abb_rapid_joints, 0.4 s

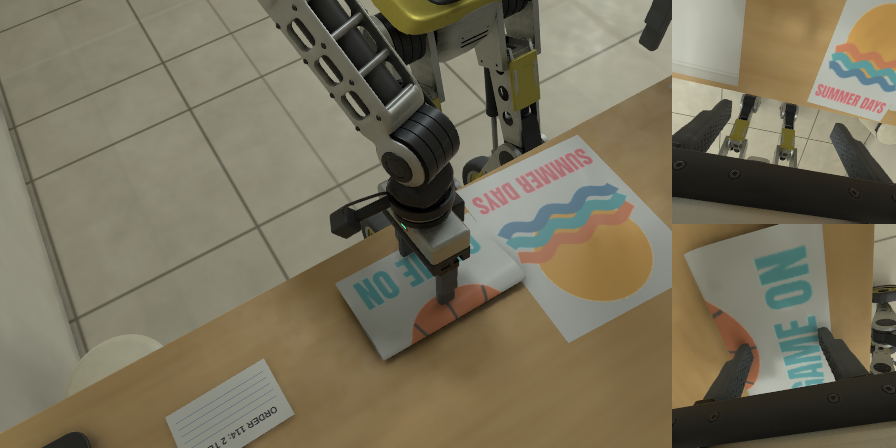R joints -40 131 8 102 -63 43 -69, 438 -388 19, 13 0 -99, -99 1 -13, 73. L joints 125 9 -106 88 -55 83 -108, 402 -19 195, 0 0 -100, 0 -100 0, 110. Torso joints 418. Camera 699 -590 654, -50 19 -84, 48 87 -9
T_ROB_R: MoveAbsJ [-39.8,131.3,7.9,101.7,-63.0,42.8,-68.9], vmax, fine, tool0;
T_ROB_R: g_MoveTo 72.8;
T_ROB_L: MoveAbsJ [124.7,8.7,-106.4,87.7,-55.1,82.6,-108.2], vmax, fine, tool0;
T_ROB_L: g_MoveTo 110.0;
Set_torso [417.7];

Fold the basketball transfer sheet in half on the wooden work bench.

T_ROB_R: MoveAbsJ [-48.0,133.7,14.3,92.3,-57.3,48.3,-73.8], vmax, fine, tool0;
T_ROB_R: g_MoveTo 88.8;
T_ROB_L: MoveAbsJ [124.7,8.5,-106.4,87.4,-55.0,82.8,-108.4], vmax, fine, tool0;
